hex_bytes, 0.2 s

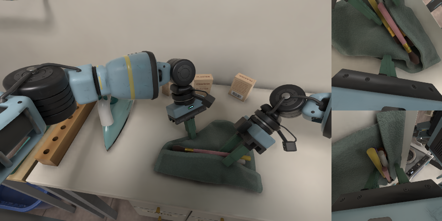R 170 428 206, -63 70 -34, -13 -53 -84, 44. L 85 443 286, 24 89 -39, -85 0 -53, 0. Base. Head 9 49. Camera 1281, 0 75 66, 100 0 0

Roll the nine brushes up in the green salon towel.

80080080080080080099579E7F77D083C7AC785FF3800800800800800
